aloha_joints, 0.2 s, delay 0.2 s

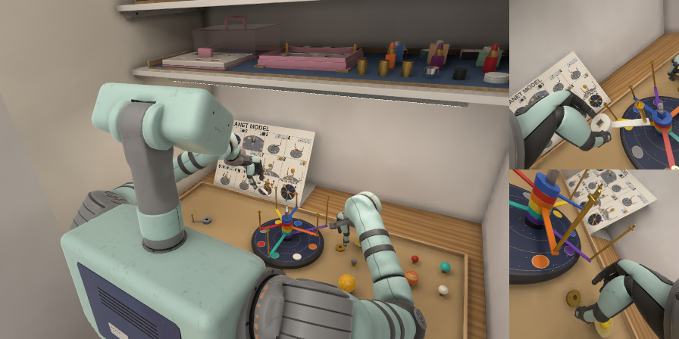R joints 44 28 -24 89 69 -89 28, 564 -124 61, 0 0 -100, 82 57 0, 30, tips 13 10 104, 13 69 105, 5 36 63. L joints 55 48 -29 114 86 -111 97, 515 151 209, 1 -22 -97, -100 -2 0, 17, tips 15 -18 104, 12 -57 105, 6 -38 53. Torso joints 299. Base. Camera -220 -345 737, 72 50 -48, 54 -84 -6
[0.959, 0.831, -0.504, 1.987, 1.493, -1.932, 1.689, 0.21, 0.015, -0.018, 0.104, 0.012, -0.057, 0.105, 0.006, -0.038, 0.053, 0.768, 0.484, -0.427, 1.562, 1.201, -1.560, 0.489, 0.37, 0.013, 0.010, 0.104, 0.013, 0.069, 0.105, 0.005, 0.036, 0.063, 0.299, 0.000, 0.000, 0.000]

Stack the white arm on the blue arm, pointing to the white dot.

[1.060, 0.671, -0.610, 1.946, 1.457, -1.959, 1.730, 0.03, 0.016, -0.050, 0.092, 0.018, -0.025, 0.089, 0.006, -0.038, 0.052, 0.768, 0.485, -0.426, 1.564, 1.203, -1.562, 0.491, 0.37, 0.013, 0.010, 0.104, 0.013, 0.069, 0.105, 0.005, 0.036, 0.063, 0.299, 0.000, 0.000, 0.000]
